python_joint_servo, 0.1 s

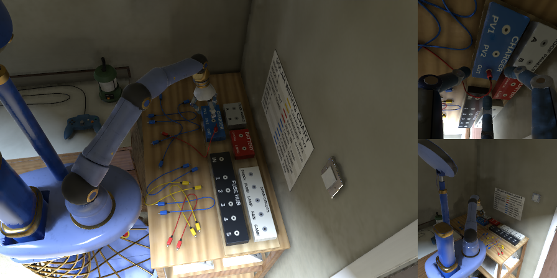R joints -48 57 -8 53 -8 70 59, 541 393 923, 17 -17 -97, 96 -20 20, 63, tips 0 -39 147, 34 20 147, -34 20 146. Torso joints 531. Base. Camera 350 -536 2098, 12 55 -83, 99 -15 4
arm.servo_j([-0.840, 0.998, -0.133, 0.925, -0.136, 1.224, 1.034])
arm.gripper.move(0.063)
arm.move_thumb(0.000, -0.039, 0.147)
arm.move_index(0.034, 0.020, 0.147)
arm.move_middle(-0.034, 0.020, 0.146)
torso.move(0.531)
base.move(0.000, 0.000, 0.000)

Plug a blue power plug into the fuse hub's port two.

arm.servo_j([-0.782, 1.011, -0.033, 0.861, -0.122, 1.273, 0.754])
arm.gripper.move(0.065)
arm.move_thumb(0.000, -0.041, 0.147)
arm.move_index(0.035, 0.020, 0.147)
arm.move_middle(-0.036, 0.021, 0.146)
